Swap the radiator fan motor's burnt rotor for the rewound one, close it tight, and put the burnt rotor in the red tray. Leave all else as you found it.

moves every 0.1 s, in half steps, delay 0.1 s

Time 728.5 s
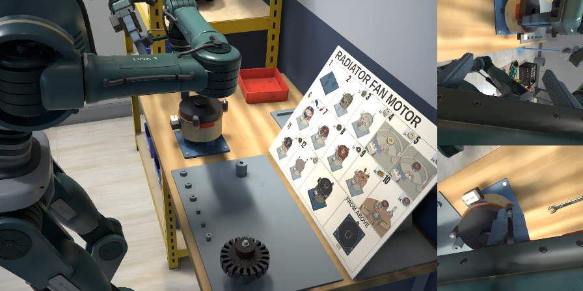C534 R480649522501600500499500600010e499596449 L451634552541559430495425434110e353607597

R500500500502582499500
R500500500500580500500
R500500500500570500500
R500500500500540500500
hold
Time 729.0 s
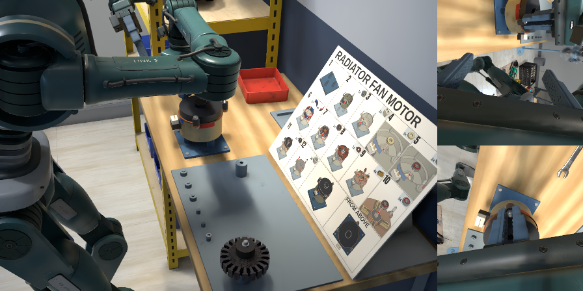C534 R480649522501600500565499576010e499597450 L451634552541559430495425434110e353607597

hold
R500500500500500500508
hold
hold
hold
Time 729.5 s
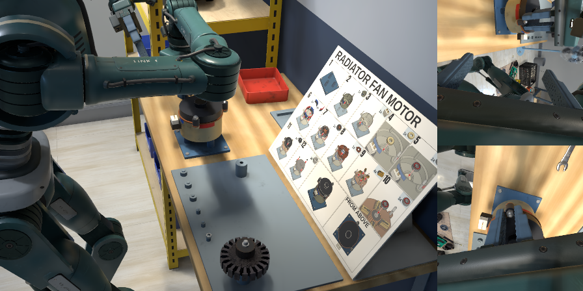C534 R480649522501600500570499572018e499597450 L451634552541559430495425434110e353607597

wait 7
R500500500500500500495
hold
R500500500500500500495
R500500500500500500496
hold
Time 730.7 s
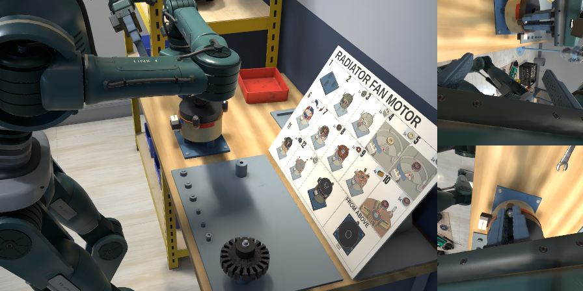C534 R480649522501600500570499572011e499597450 L451634552541559430495425434110e353607597

R500502500500500500497
hold
hold
hold
R500500500
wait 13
R500500500500500500508
hold
hold
hold
hold
hold
hold
hold
hold
hold
hold
R500500500500492500500
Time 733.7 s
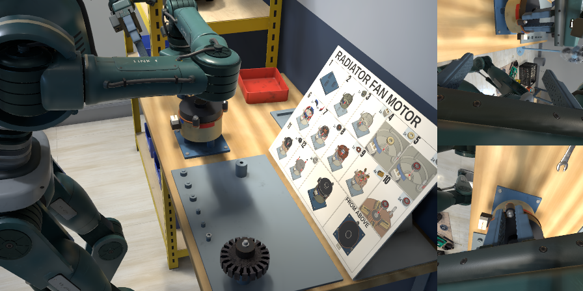C534 R480649522501600500570499572018e499597450 L451634552541559430495425434110e353607597

R500500500500470500500
R500500500500448500500
R500500500500440500500
R500500500500438500500
R500500500500438500500
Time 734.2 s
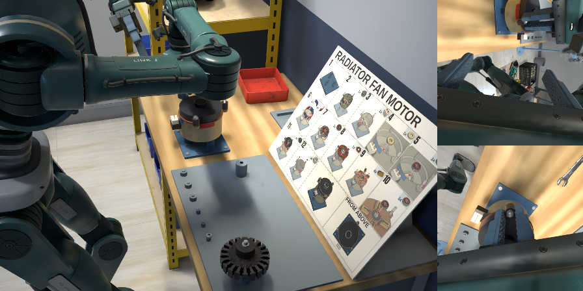C534 R480649522501600500543499590018e499596449 L451634552541559430495425434110e353607597

R500500500499438498500
R502500499499436498500
R500500500498436501500
R500500500498438501500
R500500500500438500500
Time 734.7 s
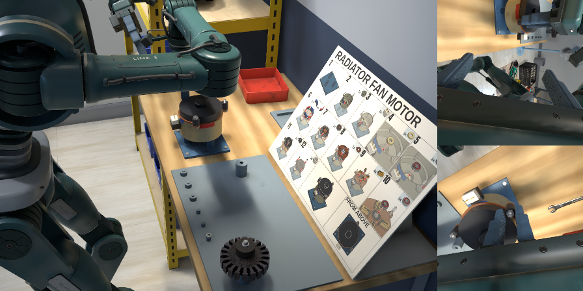C534 R480649522501600500486500599018e499595449 L451634552541559430495425434110e353607597

R500500500500438500500
R500500500500438500500
R500500500500440500500
R500500500500438500500
R500500500500438500500
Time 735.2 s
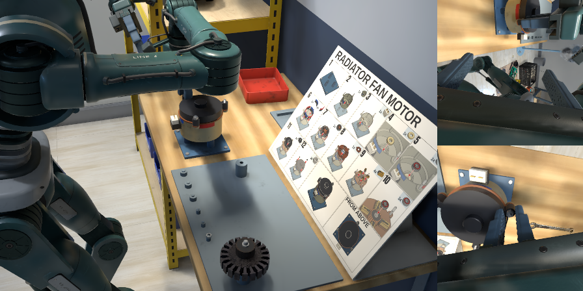C534 R480649522501600500434500575018e500594449 L451634552541559430495425434110e353607597

R500500500498438501500
R500500500498438501500
R501500502500438500500
R500500500500438500500
R500500500500438500500
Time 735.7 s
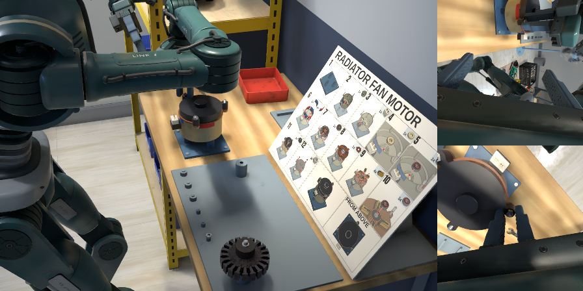C534 R480649522500600500404500527018e500593449 L451634552541559430495425434110e353607597

R500500500500438500500
R500500500500438500500
R500500500500438500500
R500500500500438500500
R500500500500438500500
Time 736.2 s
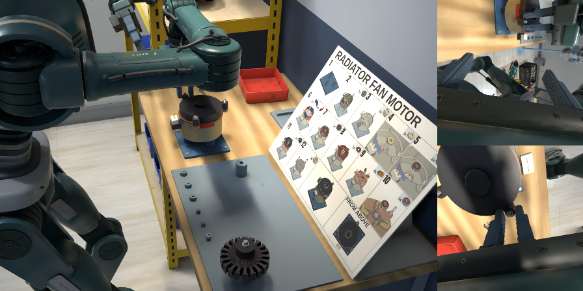C534 R480649522501600500405501469018e500592449 L451634552541559430495425434110e353607597

R500500500500438500500
R500500500498444501500
R500500500498468501500
hold
hold
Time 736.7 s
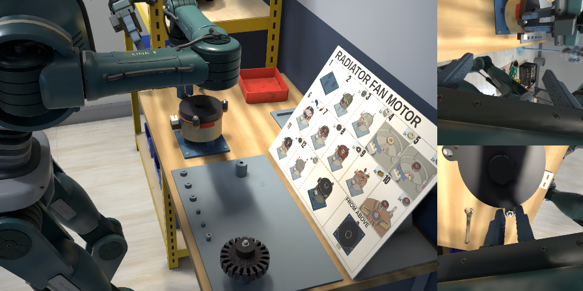C534 R480649522500600500430500428018e500592450 L451634552541559430495425434110e353607597

hold
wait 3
R500500500502500499495
hold
R500500500499500498495
hold
